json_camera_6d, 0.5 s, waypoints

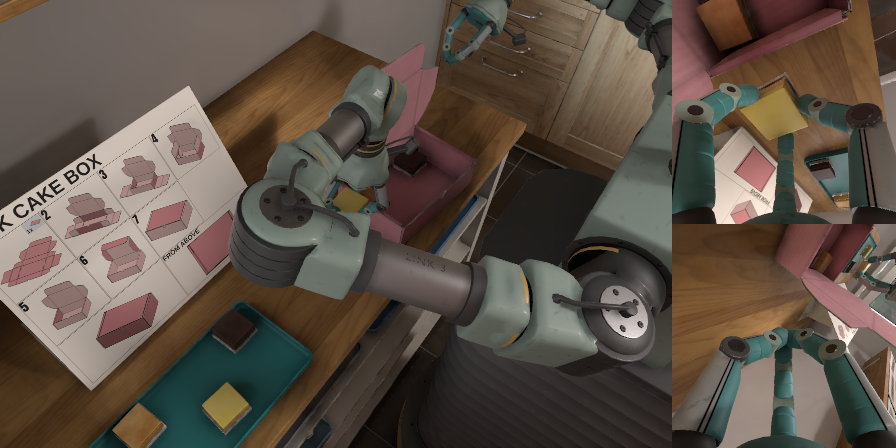R 250 -355 1142, -60 79 11, -42 -20 -88, 0, tips 0 -3 146, 2 7 147, -8 4 146. L 30 -35 930, -9 57 82, 81 52 -28, 45, tips 0 23 146, 33 -16 147, -29 -14 147. Base. Camera 1686, 1 -62 -78
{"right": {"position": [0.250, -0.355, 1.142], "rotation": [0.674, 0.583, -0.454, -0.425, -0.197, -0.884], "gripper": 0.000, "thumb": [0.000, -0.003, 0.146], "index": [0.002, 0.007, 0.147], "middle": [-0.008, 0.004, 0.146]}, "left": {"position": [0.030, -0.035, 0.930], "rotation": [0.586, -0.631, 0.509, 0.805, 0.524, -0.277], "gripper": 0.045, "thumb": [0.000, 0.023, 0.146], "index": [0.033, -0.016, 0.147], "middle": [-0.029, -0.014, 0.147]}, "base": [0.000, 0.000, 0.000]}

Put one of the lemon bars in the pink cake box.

{"right": {"position": [0.250, -0.355, 1.143], "rotation": [0.674, 0.583, -0.453, -0.425, -0.196, -0.884], "gripper": 0.033, "thumb": [0.000, 0.020, 0.130], "index": [-0.025, -0.015, 0.120], "middle": [0.022, -0.012, 0.122]}, "left": {"position": [0.118, -0.127, 1.029], "rotation": [0.692, -0.563, 0.452, 0.717, 0.609, -0.340], "gripper": 0.030, "thumb": [0.000, 0.021, 0.145], "index": [0.021, -0.013, 0.144], "middle": [-0.017, -0.012, 0.144]}, "base": [0.000, 0.000, 0.000]}
